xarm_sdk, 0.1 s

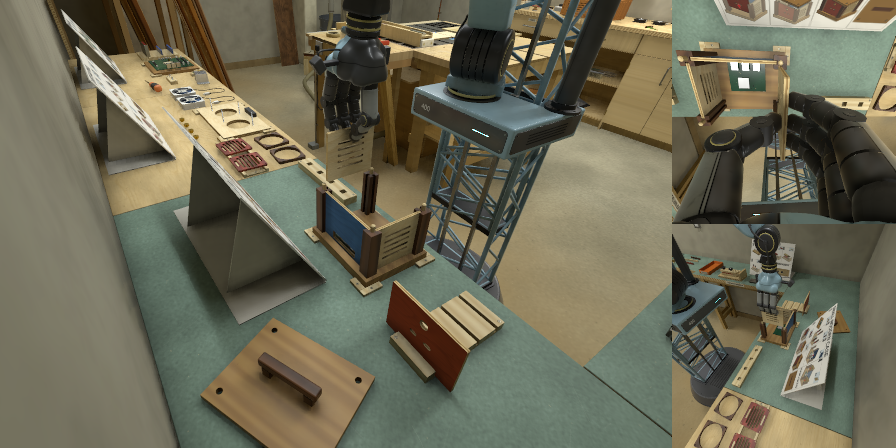R 553 116 256, 1 -8 -100, 3 -100 9, 1, tips 0 -13 176, 30 10 178, 0 11 178, -30 11 178. Base. Camera 949 692 554, -42 -67 -62, -85 52 2
arm.set_servo_cartesian([552.8, 115.9, 256.3, 175.1, -0.3, 1.8])
arm.set_gripper_position(4)
arm.move_thumb(0.0, -13.2, 175.6)
arm.move_index(30.3, 10.5, 178.0)
arm.move_middle(0.0, 10.8, 177.8)
arm.move_ring(-30.3, 11.1, 177.6)
base.move(0.0, 0.0, 0.0)

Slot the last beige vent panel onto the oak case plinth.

arm.set_servo_cartesian([553.0, 114.5, 250.9, 174.6, -0.4, 1.3])
arm.set_gripper_position(0)
arm.move_thumb(0.0, 1.6, 168.7)
arm.move_index(30.3, 2.8, 174.7)
arm.move_middle(0.0, 3.8, 174.7)
arm.move_ring(-30.3, 4.8, 175.3)
base.move(0.1, 0.0, 0.0)
